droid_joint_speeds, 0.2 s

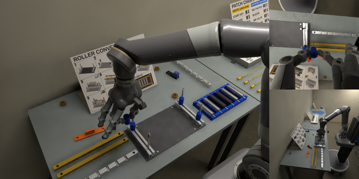R joints -9 10 29 103 -28 80 -76, 457 278 1006, 1 1 -100, -5 100 1, 18, tips 0 -23 174, 30 108 170, 0 19 178, -30 95 177. Torso joints 630. Base. Camera -20 523 1635, 64 -38 -67, -52 -85 -1

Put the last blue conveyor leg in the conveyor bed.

[0.14, -0.40, -0.02, 0.52, 0.35, -0.36, -0.09, 0.98, 0.000, 0.000, 0.000, 0.000, 0.000, 0.000, 0.000, 0.000, 0.000, 0.000, 0.000, 0.000, 0.000, 0.000, 0.000, 0.00]
